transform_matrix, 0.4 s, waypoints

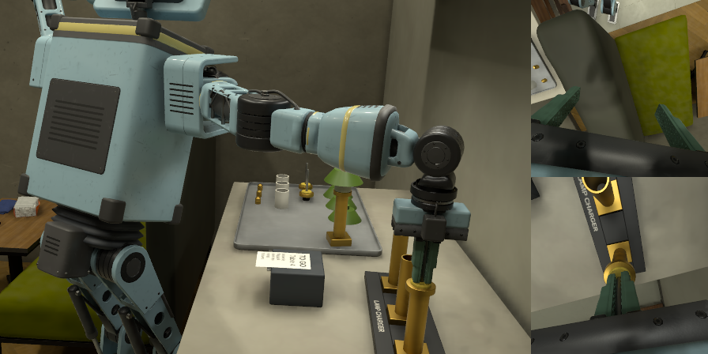R -137 -832 994, 0 0 -100, 44 -90 0, 7. L 353 249 1213, 0 0 -100, 0 100 0, 110. Base. Camera -955 -1035 1382, 81 51 -28, 54 -84 4
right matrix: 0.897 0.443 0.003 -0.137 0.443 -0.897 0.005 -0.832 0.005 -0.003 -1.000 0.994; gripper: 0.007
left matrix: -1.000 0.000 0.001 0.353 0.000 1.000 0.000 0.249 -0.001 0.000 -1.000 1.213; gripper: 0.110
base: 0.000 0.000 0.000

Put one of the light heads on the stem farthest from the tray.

right matrix: 0.897 0.442 0.002 -0.137 0.442 -0.897 0.006 -0.832 0.004 -0.004 -1.000 0.997; gripper: 0.000
left matrix: -1.000 0.000 0.000 0.354 0.000 1.000 0.000 0.249 0.000 0.000 -1.000 1.213
